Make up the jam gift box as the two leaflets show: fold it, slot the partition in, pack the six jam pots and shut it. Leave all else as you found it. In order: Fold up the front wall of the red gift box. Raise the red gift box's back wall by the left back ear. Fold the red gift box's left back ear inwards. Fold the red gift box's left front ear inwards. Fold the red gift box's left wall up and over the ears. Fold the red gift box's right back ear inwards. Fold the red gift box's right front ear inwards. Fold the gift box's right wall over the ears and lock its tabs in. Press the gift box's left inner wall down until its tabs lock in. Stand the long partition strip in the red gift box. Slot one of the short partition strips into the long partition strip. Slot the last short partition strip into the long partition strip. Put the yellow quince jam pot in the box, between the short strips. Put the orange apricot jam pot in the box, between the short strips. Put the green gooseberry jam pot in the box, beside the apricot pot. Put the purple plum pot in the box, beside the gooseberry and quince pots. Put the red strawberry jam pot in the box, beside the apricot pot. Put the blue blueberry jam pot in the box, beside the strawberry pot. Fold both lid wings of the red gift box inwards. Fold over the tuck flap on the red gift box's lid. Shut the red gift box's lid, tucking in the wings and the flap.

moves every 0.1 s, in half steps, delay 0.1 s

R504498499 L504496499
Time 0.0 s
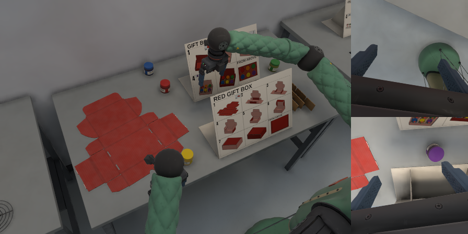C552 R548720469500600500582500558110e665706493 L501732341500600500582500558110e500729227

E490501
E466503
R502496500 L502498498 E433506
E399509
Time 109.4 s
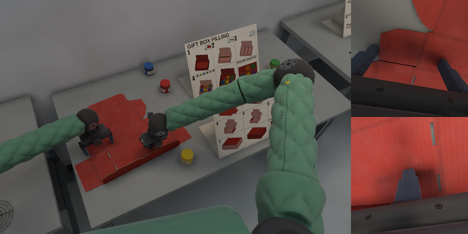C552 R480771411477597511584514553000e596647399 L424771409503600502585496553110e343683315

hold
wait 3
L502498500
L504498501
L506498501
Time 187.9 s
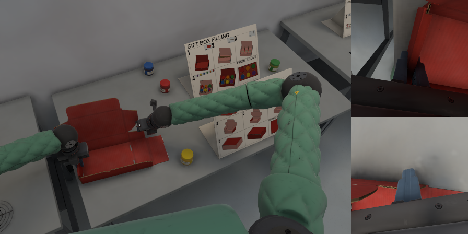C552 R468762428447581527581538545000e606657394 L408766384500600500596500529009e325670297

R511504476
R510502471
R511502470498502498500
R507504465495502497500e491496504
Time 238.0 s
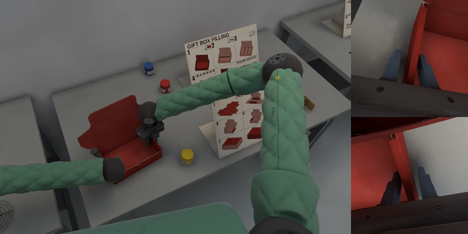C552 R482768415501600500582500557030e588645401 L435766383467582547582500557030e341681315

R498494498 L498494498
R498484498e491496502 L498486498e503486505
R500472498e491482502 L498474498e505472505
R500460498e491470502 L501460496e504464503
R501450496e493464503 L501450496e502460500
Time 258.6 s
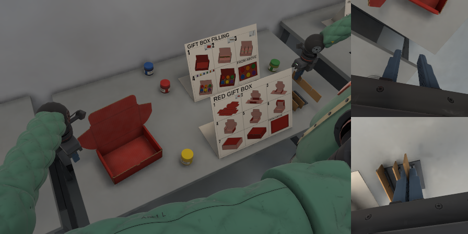C552 R666748504500600500590500544003e747598484 L420712365499600500571501430030e448600254

R501498498
hold
R501492498e507512494 Le498512506
R501480498
R502466496
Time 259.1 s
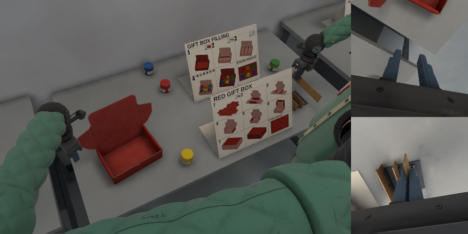C552 R666748504500600500590500544003e749599482 L420712365499600500571501430030e449601254

R502454496
R501444498
R498432499e529490467
R495418502
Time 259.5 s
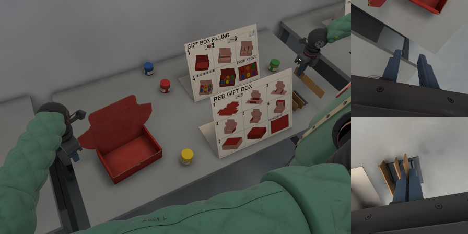C552 R666737504500600500590500544003e755596475 L420711365499600500571501430030e449601254

R491404505
R488396508499502502500e528488464
R481394509499506502500 Le496500514
R466398507500510500500
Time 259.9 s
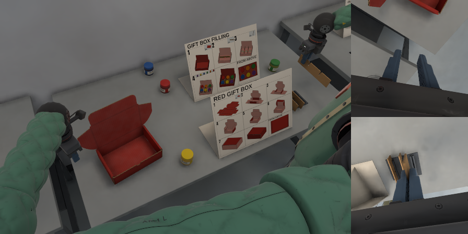C552 R664717506500600500591500542003e763592465 L420711365499600500571500430030e448600254

R451408503500512500500
R436416501500512500500e483512525
R427428497500512500500
R420440490500512500500
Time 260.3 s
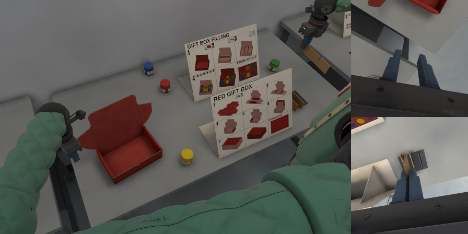C552 R653698507500600500594500535003e761594467 L420712365499600500571500430030e448601254

R412450482500514500500e451520564
R406462475500518500500
R407476467500524500500
R406486460500530500500
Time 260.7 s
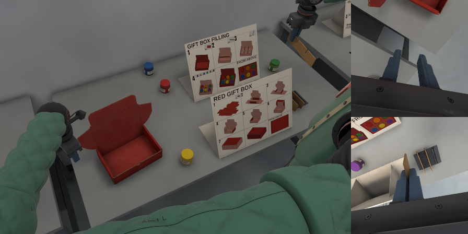C552 R634689504500600500597500522003e751598480 L420712365499600500571500430030e449602254

R408496456500532500500
R407496454499532502500
R403494452499530502500
R405494449500530500500
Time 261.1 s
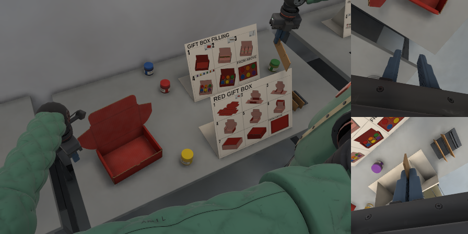C552 R613688495500600500600500499003e733601496 L420712365499600500571500430030e449602254

R408498446500530500500
R414498446501530503500e390518564
R411494445501530503500
R410492446500528500500
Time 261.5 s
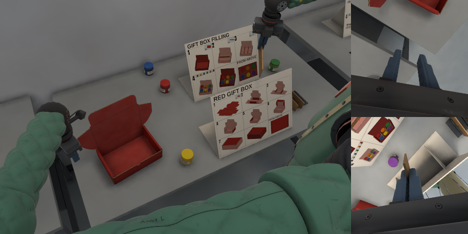C552 R593688484499600501597501477003e711605509 L420712365499600500571500430030e449602253

R409496444498528499500
R409496444500530500500
R412496445501530503500
R417496445499528502500e375514529
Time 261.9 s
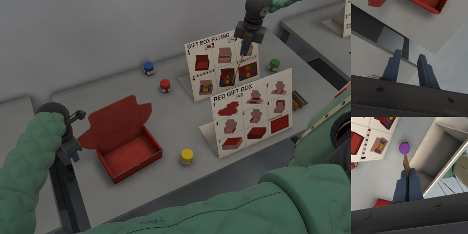C552 R573688473500600500590500456003e686609518 L420712365499600500571500430030e449602253

R414498442499530502500 Le495498517
R412498441500526500500
R410498440500518500500
R412500441499512502500
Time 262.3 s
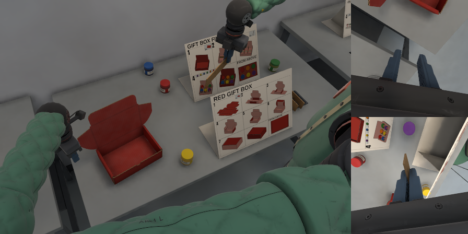C552 R554688460500600500579500439003e658612522 L420712365499600500571501430030e449601253

R417500441499510502500
R417502441502508501500e371516491
R418506441502508501500
R420510442499508502500
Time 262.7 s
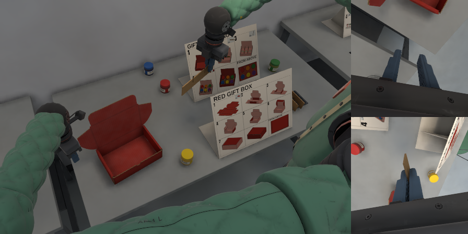C552 R535689448500600501575500433003e633616521 L420712365500600500571500430030e449600253

R420512442499508502500e387522474
R420514442499510502500
R420518442499510502500
R420524442499508502500
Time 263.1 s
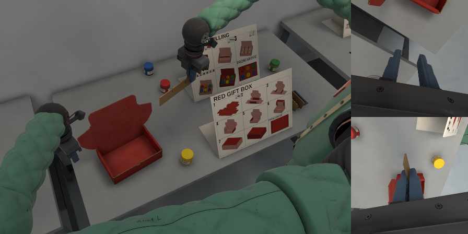C552 R517692435500600500570500428003e610620515 L419712364500600500571501430030e449600253

R422526443499508502500e397526456
R422528443500510500500
R422530443502512501500
R425536446501512503500
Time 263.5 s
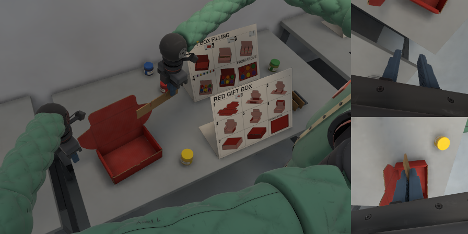C552 R499698423501600500565500424003e589626505 L419712364500600500571501430030e449601253

R430548451499510502500
R439560459499508502500
R449576465
R462586473501502503500
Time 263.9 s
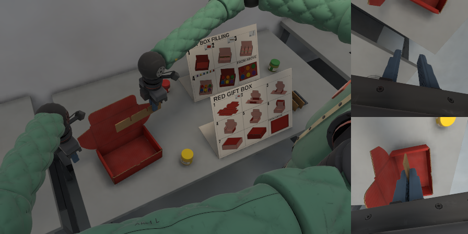C552 R484711412500600500559500419003e576635494 L419712364500600500571501430030e449601253

R469594476499502502500
R476594481499502502500
R483586488
R490572493501502503500
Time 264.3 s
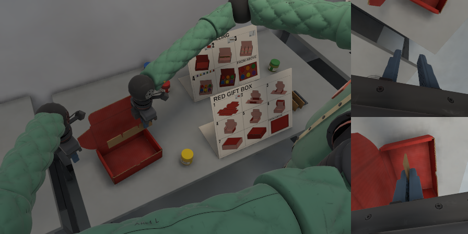C552 R476731407500600500558500418003e570646486 L420712364500600500571501430030e449600253

R492556499
R496544498e485522474
R498530499
R500518500
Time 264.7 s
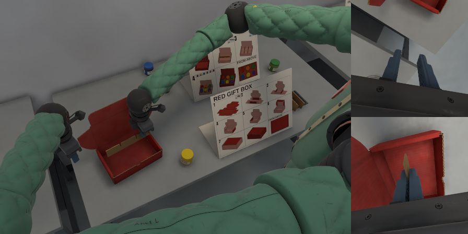C552 R474743407499600501557501418003e569650482 L420712364500600500571501430030e449600253

R503508499
hold
hold
hold
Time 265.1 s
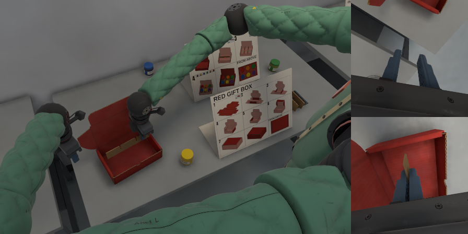C552 R474745406499600501557501418003e569651482 L420712364500600500571501430030e449600253

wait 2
R503498503
hold
R503498503500502500500
R504496502
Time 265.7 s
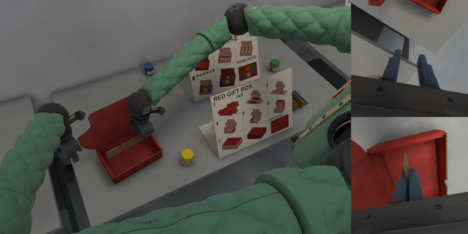C552 R474745407499600501557501418003e569651482 L420712364500600500571501430030e449600253

hold
Re492514494 Le496518514
R503500499 L508500506501500498500
R503502499 L513506510503502497500
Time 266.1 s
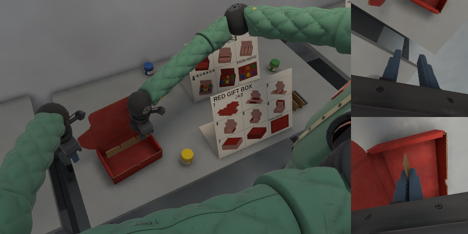C552 R474745407499600501557501418003e569652483 L420712365500600500571500430030e449602253

R499502502 L516510518504504495500
R502508501 L522520520505504493503
R503510499 L528524527508506492500
R501512498 L535530530508508491500
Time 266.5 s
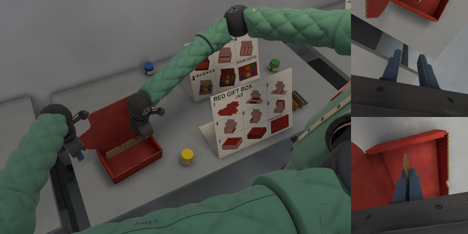C552 R474747407499600501557501417003e569653482 L424717369505600505569500427033e448605256

R501516498 L538538534509508489495e492532540
R500518500498500499500 L541544537512508488494
R500520500 L542550540513510486500
R503522499 L542556535513510486500
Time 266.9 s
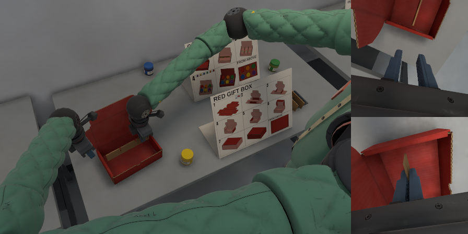C552 R473751407500600500557500418003e569655480 L432727377515598512564499423027e447612261

R503520499 L539556532513510486500
R503520499 L538558529513510484500e499556539
R503518499 L533558525513508486500
R504518502 L528560521512506488503
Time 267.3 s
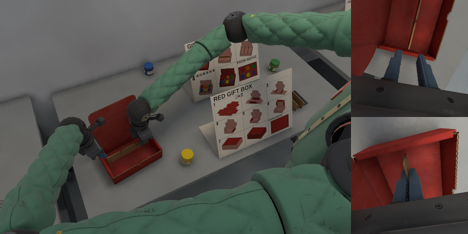C552 R473757406500600500557500418003e569658479 L439740383527594519558500418027e447622266

R504518502 L527562518509502489500
R504520502 L525566513507500490496e506560537
R504518502 L522560514505500493500
R502514501 L522550514
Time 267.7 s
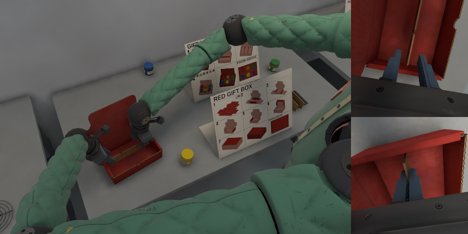C552 R473761407500600500557500417003e569661477 L444754387534591523557500418026e448633271

R503512499 L521542511
R504510500 L516534509502500501500
R504506500 L513526505e503526528
R503504499 L509516504
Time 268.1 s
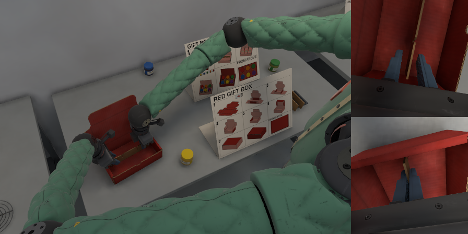C552 R474764407500600500557500418003e569662477 L447763389535591524557500418026e449638274

L507506503
hold
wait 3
L502496501
L504496502
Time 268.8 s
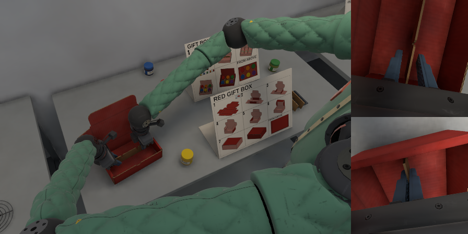C552 R473765407500600500557500418003e569662476 L447764389535591524557500418026e449639275

L504496502
L504496502
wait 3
R504498502
R504500502
R502500501
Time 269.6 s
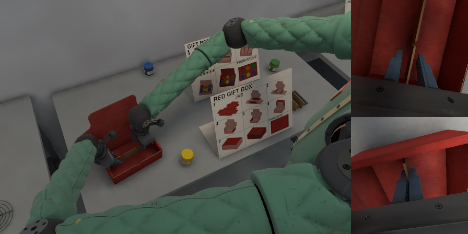C552 R474765407500600500557500418003e569662476 L447764390535591524557500418026e449639275

R502500501
R503502499
R503502499
R503502499
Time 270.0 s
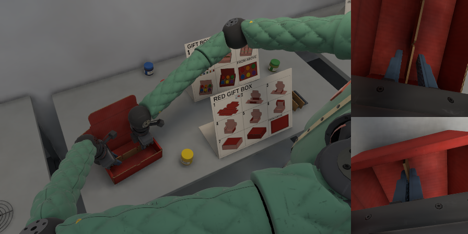C552 R473766407500600500557500417003e569663476 L447764390535591524557500418026e449639275

hold
R504500500
R503502499
hold
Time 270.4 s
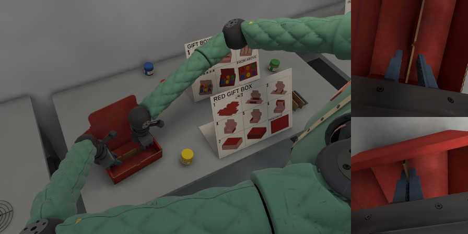C552 R473766407500600500557500418003e569663476 L447764390535591524557500418026e449639275

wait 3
R504498502
R504500502
R502502501
R502496501
hold
hold
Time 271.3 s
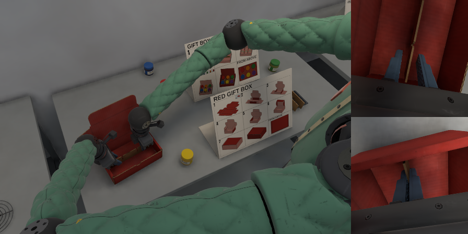C552 R473767407500600500557500418003e569664475 L447764390535591524557500418026e449639275

hold
R504496500
hold
L504496500500500500490
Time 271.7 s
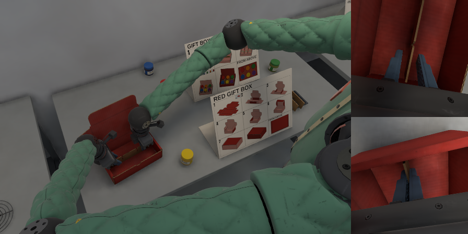C552 R473767407500600500557500418003e569663476 L447764390535591524557500418026e449639275

L505500498
L505504498
L503502497
hold
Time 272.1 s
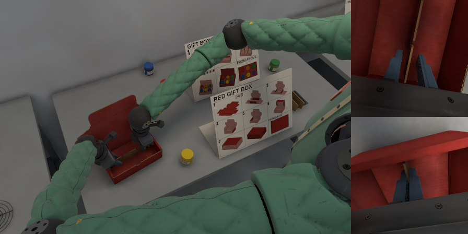C552 R473767407500600500557500418003e569663476 L448765389535590524557500418025e450639275

hold
L504496502500500500484
hold
hold
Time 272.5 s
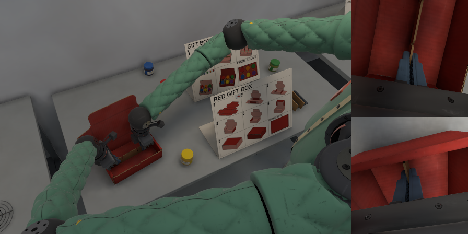C552 R474767407500600500557500418003e569663476 L448765389535590524557500418002e450639275

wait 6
R503498499500500500520
hold
hold
hold
hold
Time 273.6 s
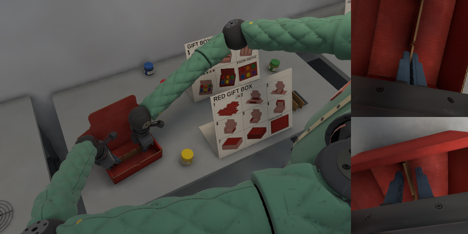C552 R473767407500600500557500418023e569664475 L448765389535590524557500418002e450639275

hold
R502492501
R502484501
R502478501500500500505
R504474500
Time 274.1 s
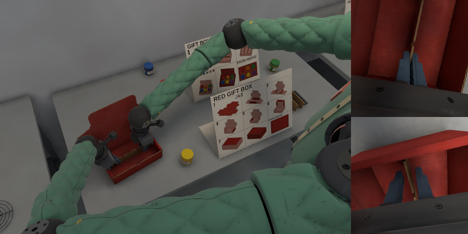C552 R473765407500600500557500418023e569662476 L448765389535590524557500418002e450639275

R504464502
R504454502500500500496
R504442500
R507430499
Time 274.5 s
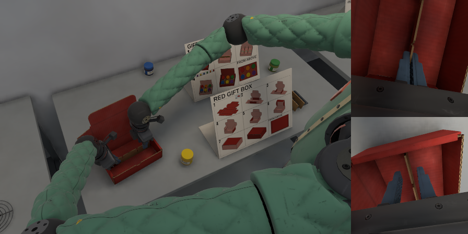C552 R474756407500600500557500418024e569658479 L448765389535590524557500418002e450639275

R511418500502498501500
R519408502502494501500
R527398509500492500500
R538402518499494497500
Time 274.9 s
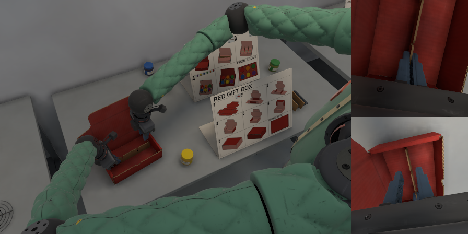C552 R477737407499600501560501420024e571648486 L448765389535590524557500418002e450639275

R546408524498494499500
R555416528500494500500
R564422534501492498500
R566428539501492498500
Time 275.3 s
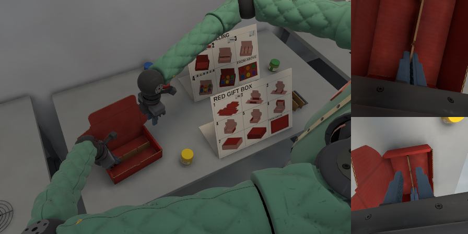C552 R488718413499600501564501423024e580638497 L448765389535590524557500418002e450639275

R573438544500490500500e557458546
R580444552498484499500
R584452553499480497500
R587458557501482498500
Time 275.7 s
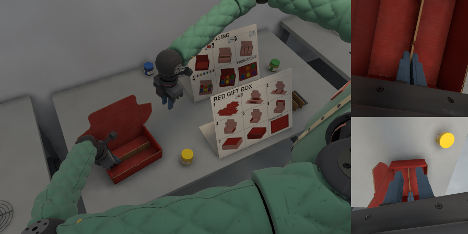C552 R504706424499600500572501430024e596629508 L448765389535590524557500418002e450639275

R587464557501482498500
R585470560500482500500
R582474559500484500500
R583478559499484497500e592474528
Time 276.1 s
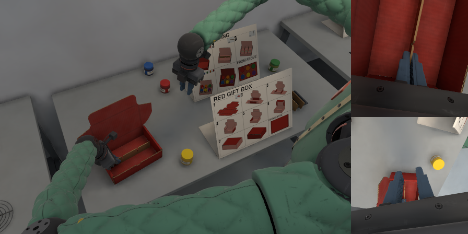C552 R522700436499600501580501440024e617623517 L448765389535590524557500418002e450639275

R582482557499484497500
R584484562500484500500
R584488562500484500500 L503498499
R585490560501484498500
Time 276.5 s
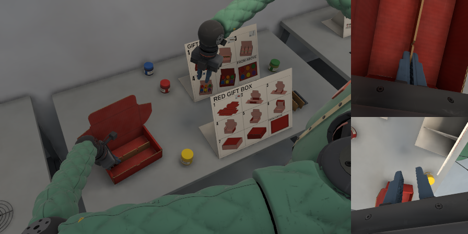C552 R539697449499600500587501450024e641618521 L448765389535590524557500418002e450639275

R586492558501482498500e602480506
R590494560500480500500
R589494557500480500500
R591496556501478498500
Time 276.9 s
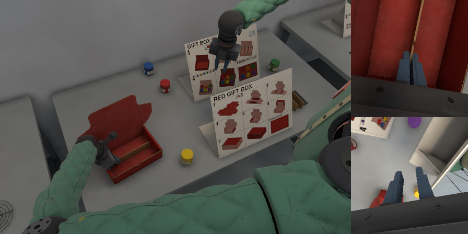C552 R558696462499600500593501463024e666614522 L448765389535590524557500418002e450639275

R593496553501476498500
R590498549500478500500
R592498550500478500500
R591496547500478500500
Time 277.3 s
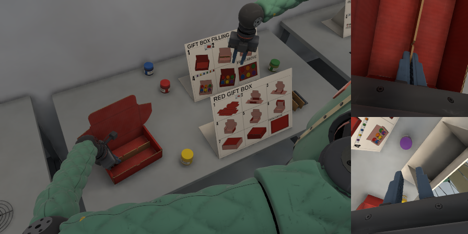C552 R578696474499600500598501480024e693611516 L448765389535591524557500418002e450639276

R592496544501478498500
R596496541501478498500
R598496542500478500500
R598498542500478500500
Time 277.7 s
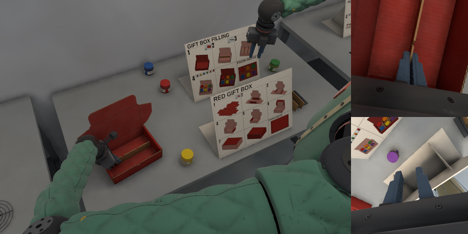C552 R598695484499600500600501496024e718606505 L448765389535591524557500418002e450639276

R599500538501476498500e592490443
R598500535501474498500
R599498533500474500500e585492434
R600498532500472500500
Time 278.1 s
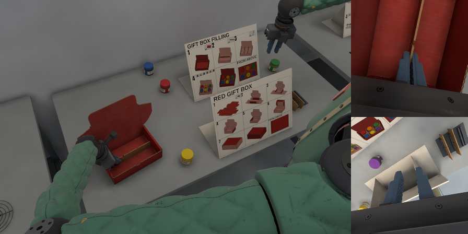C552 R619696492500600500599501515024e741603490 L448764390535591524557500418002e450640275

R600508525501474498500e569490434
R596516519501478498500 Le502500516
R589532512500482500500e549488447
R585550506502486501500
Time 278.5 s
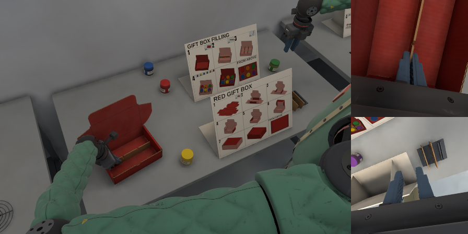C552 R640700497500600500595500532024e756598475 L448764390535591525557501418002e450640275

R575568497500490500500
R567572491501490498500e509492489
R559582488501490498500
R552586485502492501500
